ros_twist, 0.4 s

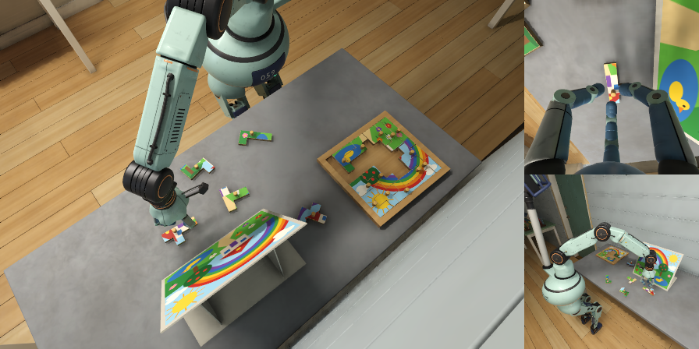R 322 -531 81, 0 0 -100, 72 -69 0, 25, tips 0 -21 147, 18 11 146, -18 10 147. Base. Camera 679 -517 932, -34 25 -91, 63 78 -2

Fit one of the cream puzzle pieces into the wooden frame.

twist: {linear: {x: -0.010, y: -0.075, z: -0.040}, angular: {x: 0.00, y: 0.00, z: -0.01}}
gripper: {position: 0.026}
thumb: {thumb_x: 0.000, thumb_y: 0.000, thumb_z: 0.000}
index: {index_x: 0.000, index_y: 0.000, index_z: 0.000}
middle: {middle_x: 0.000, middle_y: 0.000, middle_z: 0.000}
cmd_vel: {linear: {x: 0.000, y: 0.000}, angular: {z: 0.000}}
